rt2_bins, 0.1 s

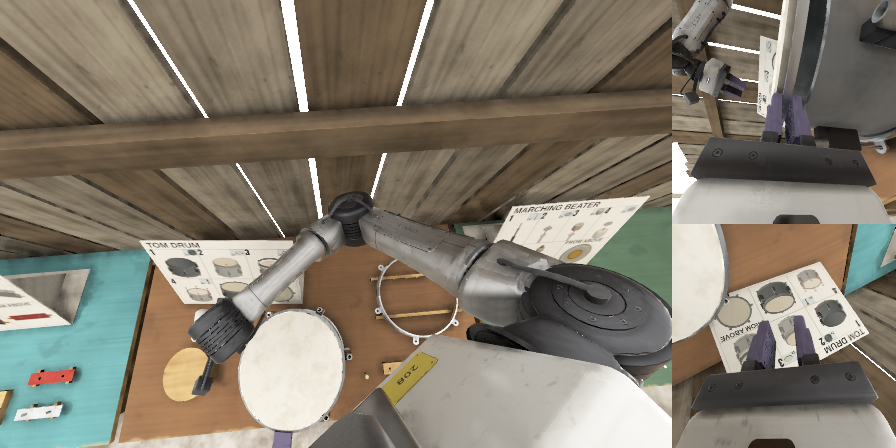R 353 174 305, 31 30 -90, 52 74 42, 26. L 74 219 190, 75 -66 -4, -3 2 -100, 8. Base. Head -37 68. Camera 205 -34 863, 30 -23 -93, -61 -79 0

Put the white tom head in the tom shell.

0 128 128 128 128 128 128 186 128 128 126 130 131 127 255 128 128 128 128 128
